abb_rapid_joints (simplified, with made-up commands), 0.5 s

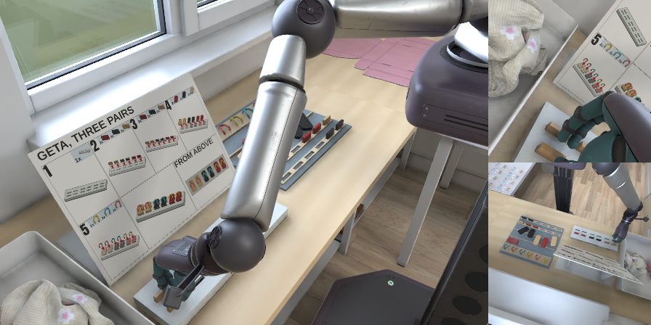R joints -44 93 49 61 67 -71 -53, 396 524 66, 8 1 -100, 99 -10 8, 15, tips 15 31 125, 24 62 126, 7 62 126, -10 42 59, -22 41 53. Torso joints 864. Base. Camera 58 839 703, 41 -67 -61, -85 -52 0
MoveAbsJ [-43.9,93.5,48.5,61.3,66.7,-70.9,-52.9], v10, fine, tool0;
g_MoveTo 15.2;
Set_thumb [14.9,31.4,124.5];
Set_index [23.5,61.6,125.9];
Set_middle [6.9,61.8,125.8];
Set_ring [-10.2,42.4,59.0];
Set_little [-22.0,41.4,53.2];
Set_torso [863.8];
Set_base [0.0,0.0,0.0];

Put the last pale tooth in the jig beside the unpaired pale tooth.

MoveAbsJ [-28.2,83.3,45.0,91.4,60.6,-71.9,-40.1], v300, fine, tool0;
g_MoveTo 19.6;
Set_thumb [14.9,29.4,124.6];
Set_index [23.5,63.6,125.5];
Set_middle [6.9,64.4,125.8];
Set_ring [-10.2,39.5,64.6];
Set_little [-21.1,39.4,58.2];
Set_torso [860.0];
